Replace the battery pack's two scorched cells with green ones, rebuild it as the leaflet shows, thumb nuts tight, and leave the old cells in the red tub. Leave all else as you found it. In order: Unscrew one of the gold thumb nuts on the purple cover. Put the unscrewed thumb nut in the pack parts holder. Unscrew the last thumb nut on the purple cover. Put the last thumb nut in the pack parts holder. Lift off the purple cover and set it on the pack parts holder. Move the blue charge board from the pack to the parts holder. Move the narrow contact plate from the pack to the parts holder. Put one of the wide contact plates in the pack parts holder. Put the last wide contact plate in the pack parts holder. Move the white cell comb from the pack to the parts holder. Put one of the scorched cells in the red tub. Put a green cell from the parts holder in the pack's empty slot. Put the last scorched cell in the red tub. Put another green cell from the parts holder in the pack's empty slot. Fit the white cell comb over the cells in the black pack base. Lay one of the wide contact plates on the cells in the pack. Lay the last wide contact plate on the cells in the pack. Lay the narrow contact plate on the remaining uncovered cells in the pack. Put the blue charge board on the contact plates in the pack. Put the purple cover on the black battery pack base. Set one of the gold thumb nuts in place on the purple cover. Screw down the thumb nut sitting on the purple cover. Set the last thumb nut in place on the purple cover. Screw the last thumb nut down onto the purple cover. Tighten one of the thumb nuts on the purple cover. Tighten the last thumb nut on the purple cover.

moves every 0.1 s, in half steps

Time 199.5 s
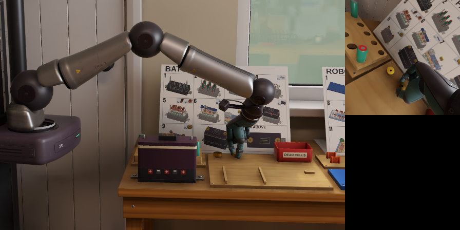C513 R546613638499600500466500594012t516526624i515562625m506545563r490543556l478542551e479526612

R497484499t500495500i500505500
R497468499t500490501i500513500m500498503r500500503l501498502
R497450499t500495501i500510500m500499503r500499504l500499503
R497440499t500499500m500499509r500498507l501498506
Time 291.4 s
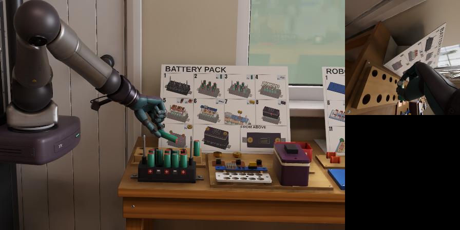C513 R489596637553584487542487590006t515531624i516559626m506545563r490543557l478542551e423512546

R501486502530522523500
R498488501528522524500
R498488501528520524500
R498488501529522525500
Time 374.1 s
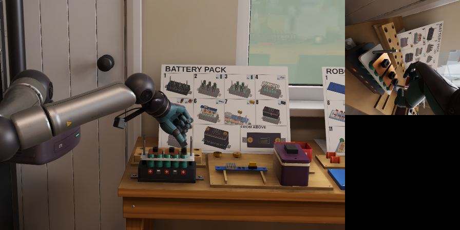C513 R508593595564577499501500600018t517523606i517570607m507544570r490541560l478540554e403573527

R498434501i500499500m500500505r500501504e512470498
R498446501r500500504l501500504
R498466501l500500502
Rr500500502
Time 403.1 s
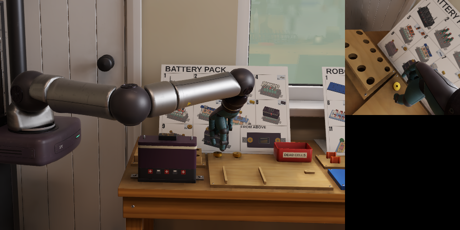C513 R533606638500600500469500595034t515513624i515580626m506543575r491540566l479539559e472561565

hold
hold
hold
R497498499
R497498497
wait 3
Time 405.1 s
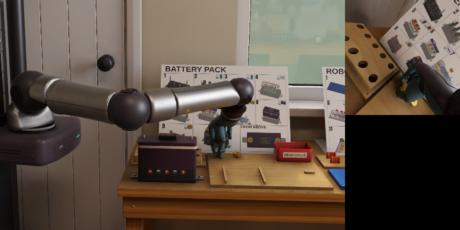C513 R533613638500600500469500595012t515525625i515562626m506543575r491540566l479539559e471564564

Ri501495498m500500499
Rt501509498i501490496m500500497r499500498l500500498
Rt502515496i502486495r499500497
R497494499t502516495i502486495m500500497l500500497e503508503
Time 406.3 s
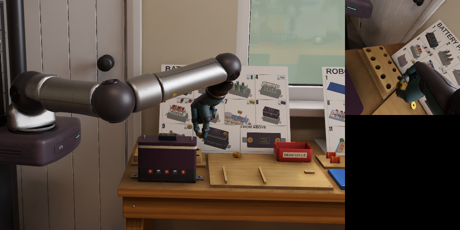C513 R517593626501600500456500590010t515527624i517560626m506544565r490541558l478540553e463557554

R407440430501474502500e442482447
R407440428500474500500e440486450
R406444427498472501500m500501499r500501499e436468454
R406450427499472503500e421436455
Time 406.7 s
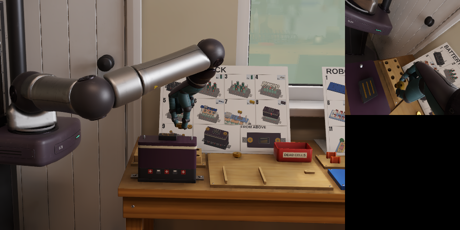C513 R501584613501600500442501582011t515527624i517560626m506544563r490542556l478541552e452553544

R403458425499472503500e409420457
R401464426501474502500e400414463
R404476427501474502500e400418472
R413490434501474502500e406424482
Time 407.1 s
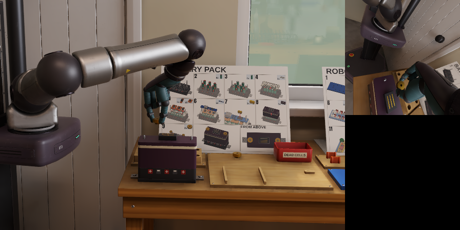C513 R485578601501600500430500572011t515527624i517561626m507545563r490542556l478541551e435539538

R437514453e431442492
R462530474e460472496
R483528489
R494516496t503515496i501485495r499501500l500500499
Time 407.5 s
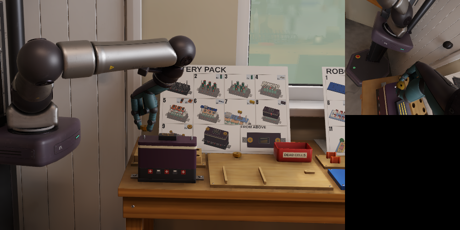C513 R479582596500600500426500568011t515527624i517561626m507545563r490542556l478542551e426533536

hold
hold
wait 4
R499500503
hold
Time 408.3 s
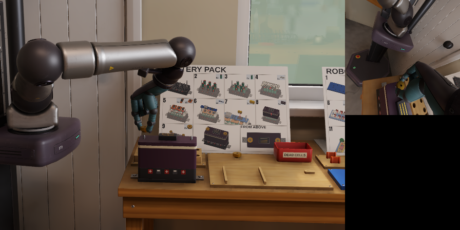C513 R479582596500600500426500568011t516527624i515560626m507545563r489543556l478541551e426533536

hold
hold
R498500501
R496504501
R494508502
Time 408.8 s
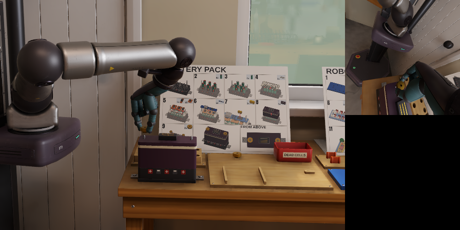C513 R479583596500600500426500568011t516527624i515560626m507545563r489543556l478541551e426533536

R494510502
R497508503
R499506503
Rt500515496
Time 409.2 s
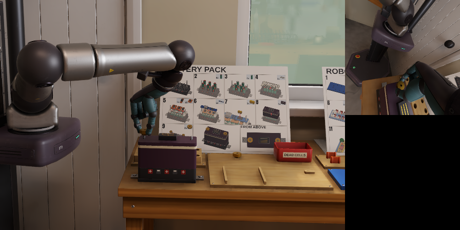C513 R478585596500600500426500568011t516527624i515560626m507545563r489543556l478541551e426534536

R496502501
hold
R496500500
R497500499
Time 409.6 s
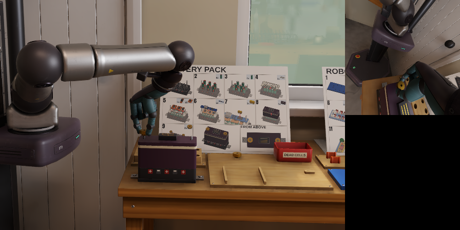C513 R478585596500600500426500568011t515527624i515560626m507545563r489543556l478541551e426534536

R497502499
R498502501
R499504503
R499508503
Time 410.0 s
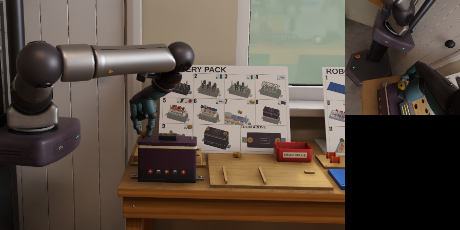C513 R478585596500600500426500568011t515527624i515561626m507545563r489543556l478541551e426534536

R499510503500510500500
R499506503500540500500
R499502503500574500500
R498502501500596500500
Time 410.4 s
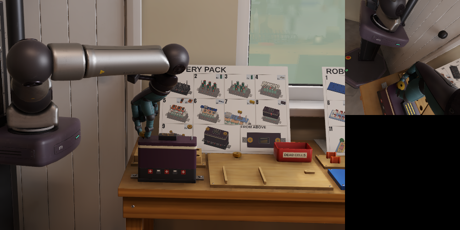C513 R478586596500600500446500584011t515526624i516560626m507545563r489543556l478541551e421533534

R498500501500594500500e403476492
R498496501500564500500
R498492501t504515496
R498492501
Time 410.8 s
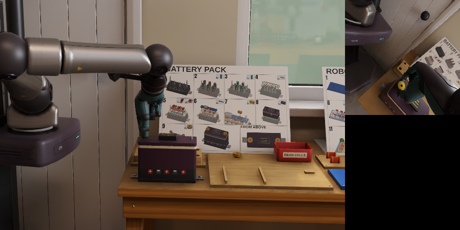C513 R478586596499600500479500598011t513527624i515560626m507545563r489543556l478541551e408529534

R498492501
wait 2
R498496501t503510498i502491497
R499498498t500502500i500498500
R499500498t500498500i500502500
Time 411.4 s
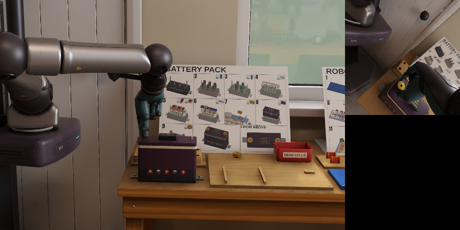C513 R478586596500600500479500598012t514526624i516561626m507545563r489543556l478541551e408529534

R501502497t500496500i499503500
R501504497t500492500i499510499m500500502r500499501l500499501
R502506495t501488500i500518499r500499504
R500504494t501493500i500514499m500499507l500499504
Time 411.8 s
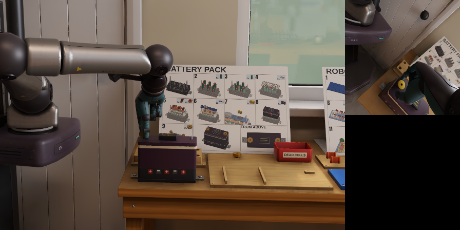C513 R479587595500600500479500598025t514518624i515573626m507545564r490542558l478541551e408529533

R501502491i500506500m500500506r500499507l501499503
R502500489m500500506l501499506
R504502483m500500505r500499504
R522502473i500499500
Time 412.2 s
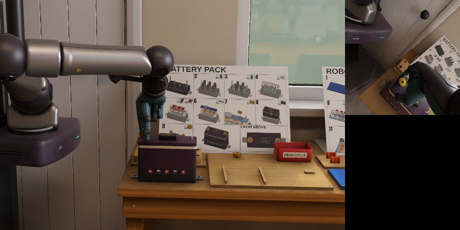C513 R479587593500600500479500598031t514515624i515579626m507544572r490541565l478539557e408530533

R537500462r500500501l501500502
R538498458
R522498457i501493500
R492500467i502491500
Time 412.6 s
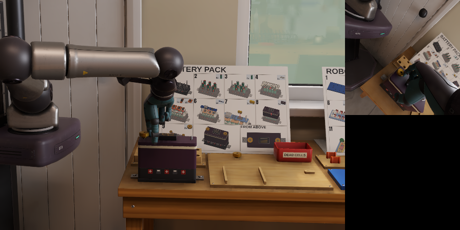C513 R485587587500600500479499598033t514515624i514583626m507544574r490541566l479539559e411531533

R464500484i502491499
R446500505
R441500525
R453500539i501506501
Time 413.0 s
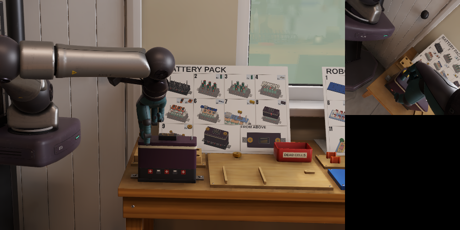C513 R479587585500600500480500598025t514515624i516567623m507544574r490541566l479539559e404531533

R474500544500500500500i500510502e489498500
R504500533i499511502
R525500516i499504501
R543500494i499501500
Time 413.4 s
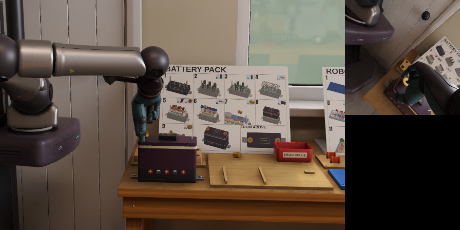C513 R477587591500600500480500598031t514515624i515579626m507544574r490541566l479539559e405530533

R550500479
R542498465
R524498461i500491499
R494500468i501488499
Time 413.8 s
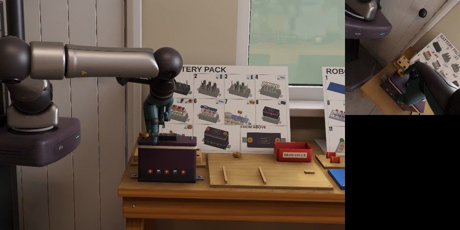C513 R485587587500600501480499598034t514515624i513584625m507544574r490541566l479539559e411531533

R466500483i502489500
R448500505i502492500
R440500523
R452500537i501505501
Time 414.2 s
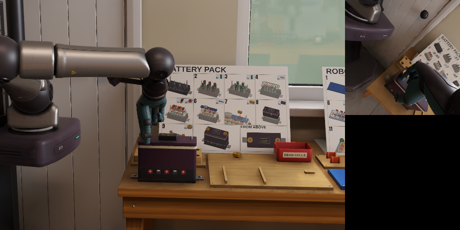C513 R479587586500600501480499598025t514515624i516566624m507544574r490541566l479539559e404531533

R473500542i500510502
R504500533i500511502e517500500
R527500515i500507500e534504500
R545500494i499503500e542510499
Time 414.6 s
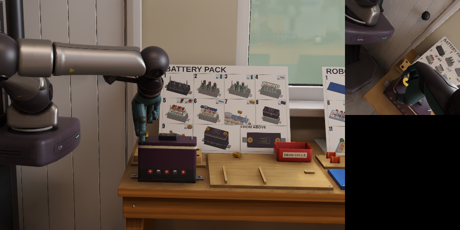C513 R477587591500600500480500598030t514515624i516578626m507544574r490541566l479539559e405530533

R549500477i499500500
R540500465
R521500460i499490499
R492500469i501488499
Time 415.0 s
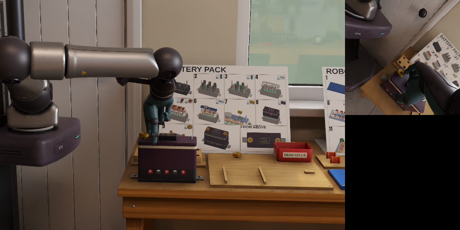C513 R485587587500600501480499598034t514515624i513584625m507544574r490541566l479539559e411532533

R466498483i502489499
R448498505i502493500
R442500522
R452500537i501505501
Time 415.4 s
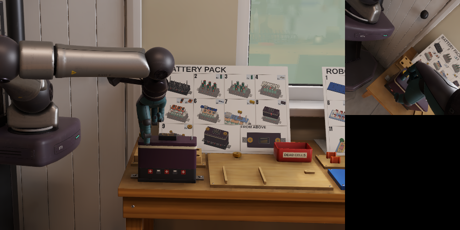C513 R479587586500600501480499598025t514515624i516566624m507544574r490541566l479539559e404531533

R473500542i500510502
R504500533i500511502
R524500519i500507501
R524500508i499502500
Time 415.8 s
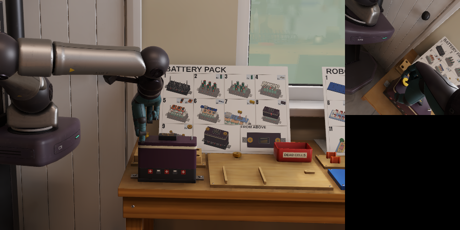C513 R477587591500600500480500598031t514515624i516578626m507544574r490541566l479539559e405529533

hold
hold
hold
R521498488i500497499
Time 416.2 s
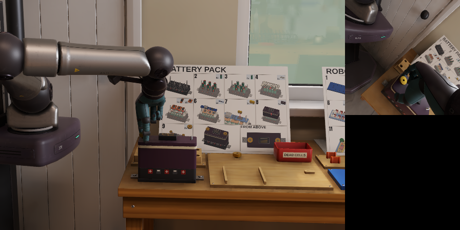C513 R479587592500600500479500598032t514515624i515580626m507544574r490541566l479539559e407529533

R539498474e529514498
R542500463i499495499
R525500458i500490500
R492500469i501488500
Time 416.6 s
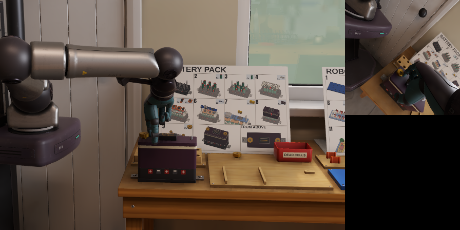C513 R485587587500600501480499598032t514515624i514580625m507544574r490541566l479539559e411531533

R464498484
R447498507i501500500
R441500525
R453500539i501509501
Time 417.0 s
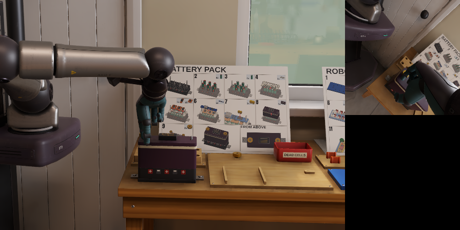C513 R478587585500600500480500598026t514515624i516568624m507544574r490541566l479539559e404531533

R474500544i500512501
R506500534i499511501
R528500517i499503500
R545500494i499499500
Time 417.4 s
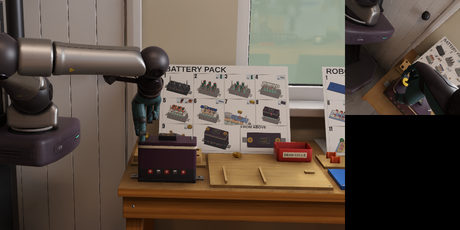C513 R477587591500600500480500598032t514515624i515580625m507544574r490541566l479539559e405529533

R549498477
R540498465i500496500
R521500460i500490500e509514496
R492500469i501488500
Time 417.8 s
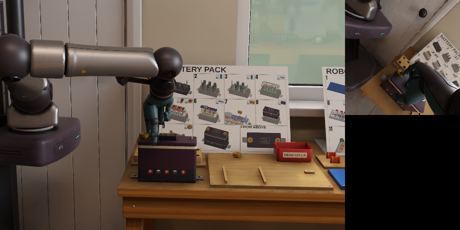C513 R484587588500600501480499598035t514515624i514586625m507544574r490541566l479539559e411531533

R468500482i502488500
R448498505i502492500
R443500524
R452500537i501504500
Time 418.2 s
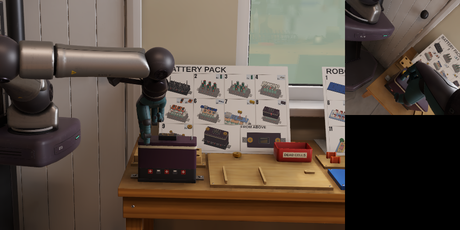C513 R479587586500600500480500598025t514515624i516566624m507544574r490541566l479539559e404530533

R473500542i501509501
R504500533i500511501
R524500519i500507501
R526500507i499503500
